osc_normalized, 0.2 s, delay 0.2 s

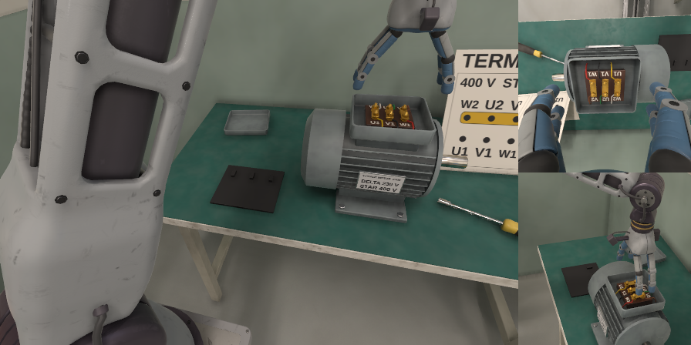R 810 -328 297, 0 -1 -100, 0 100 -1, 126, tips 19 -74 147, 18 74 147, -18 74 147, -18 -74 147. Base. Camera 275 -215 535, 70 23 -68, 25 -96 -7

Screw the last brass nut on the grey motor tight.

[-0.067, -0.001, 0.093, 0.000, 0.000, 0.000, -1.00, 0.000, 0.000, 0.000, 0.000, 0.000, 0.000, 0.000, 0.000, 0.000, 0.000, 0.000, 0.000, 0.000, 0.000, 0.000]
